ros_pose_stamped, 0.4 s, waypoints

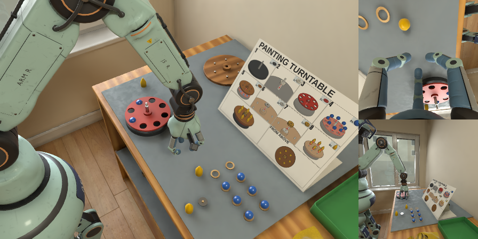R 435 -66 90, 0 0 -100, -71 70 0, 34, tips 0 -25 147, 21 13 147, -22 13 147. Base. Camera 152 -520 844, 33 56 -76, 86 -52 -1
pose: {position: {x: 0.4345, y: -0.0663, z: 0.0903}, orientation: {x: 0.386, y: -0.923, z: -0.002, w: 0.001}}
gripper: {position: 0.0338}
thumb: {thumb_x: 0.0000, thumb_y: -0.0249, thumb_z: 0.1467}
index: {index_x: 0.0213, index_y: 0.0127, index_z: 0.1467}
middle: {middle_x: -0.0215, middle_y: 0.0128, middle_z: 0.1469}
base: {forward: 0.0000, left: 0.0000, turn_left: 0.000}

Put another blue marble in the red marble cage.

pose: {position: {x: 0.4720, y: -0.1591, z: 0.0903}, orientation: {x: 0.386, y: -0.923, z: 0.002, w: 0.001}}
gripper: {position: 0.0348}
thumb: {thumb_x: 0.0000, thumb_y: -0.0248, thumb_z: 0.1467}
index: {index_x: 0.0217, index_y: 0.0133, index_z: 0.1467}
middle: {middle_x: -0.0214, middle_y: 0.0129, middle_z: 0.1469}
base: {forward: -0.0003, left: 0.0004, turn_left: 0.000}
